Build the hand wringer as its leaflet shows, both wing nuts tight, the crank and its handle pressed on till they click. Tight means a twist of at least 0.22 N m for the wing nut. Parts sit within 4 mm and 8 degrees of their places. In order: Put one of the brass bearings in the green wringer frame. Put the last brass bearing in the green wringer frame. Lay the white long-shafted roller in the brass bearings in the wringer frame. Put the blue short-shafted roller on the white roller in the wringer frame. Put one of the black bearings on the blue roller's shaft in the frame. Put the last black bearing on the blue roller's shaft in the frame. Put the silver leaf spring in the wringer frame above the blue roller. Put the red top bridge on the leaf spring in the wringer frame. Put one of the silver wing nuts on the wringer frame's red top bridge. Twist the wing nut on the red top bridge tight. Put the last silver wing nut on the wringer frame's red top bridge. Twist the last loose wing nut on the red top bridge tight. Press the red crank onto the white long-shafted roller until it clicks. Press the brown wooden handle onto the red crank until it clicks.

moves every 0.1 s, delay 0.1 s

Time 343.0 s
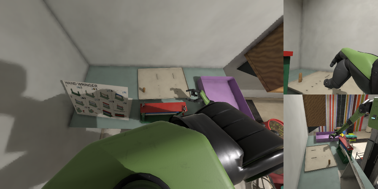C564 R589657331418548532491435576029t515517624i515577626m506544574r490540566e610600254

B501500506
B499500516
B500500528
R498501503 B500500540
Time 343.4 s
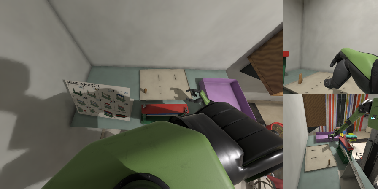C564 R589656332418548532492435576029t515517624i515577626m506544574r490540566e609600257

R498500503 B500500550
R498499500 B500500558
R499499499 B500500565
B500500570
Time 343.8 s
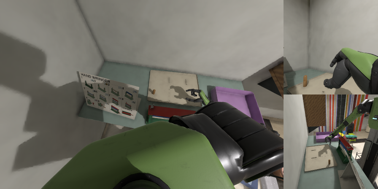C564 R589656332418548532491435576029t515517624i515577626m506544574r490540566e609600254

B500500574
B500500576
B500500576
B500500575
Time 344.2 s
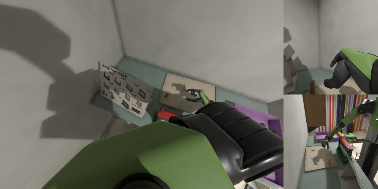C564 R589657332418548532492435576029t515517624i515577626m506544574r490540566e610600254

B500500571
B500500566
B500500559
B500500550
